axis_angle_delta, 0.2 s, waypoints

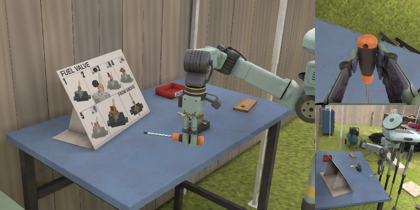R 365 488 109, 0 0 -100, -45 89 1, 32. Base. Camera -384 1311 631, 70 -63 -35, -66 -75 3

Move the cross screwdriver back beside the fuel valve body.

position: 0.6 -1.3 1.2; rotation: -0.05 -0.04 -1.00 8.0; gripper: 0.0
base: 0.0 0.0 0.0
